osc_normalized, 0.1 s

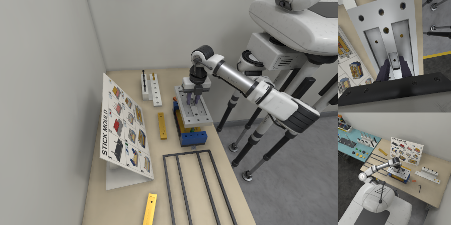R 548 96 1045, 1 0 -100, -100 2 -1, 27. Base. Camera 775 609 1564, -16 -65 -74, -98 17 5

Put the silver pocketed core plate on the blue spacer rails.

[-0.001, 0.001, -0.026, 0.000, 0.000, 0.000, 0.99, 0.000, 0.000, 0.000]
